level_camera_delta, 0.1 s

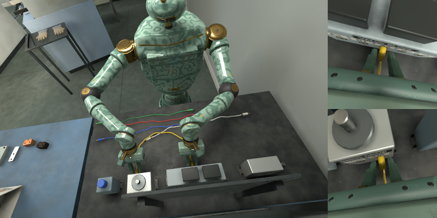R -230 756 152, 5 84 -54, -100 1 -9, 26. L 44 755 178, 2 85 -52, -100 -3 -9, 26. Base. Camera 809, -10 83 55, 99 12 0

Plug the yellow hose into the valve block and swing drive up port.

R500499500 L501500500 B500500500
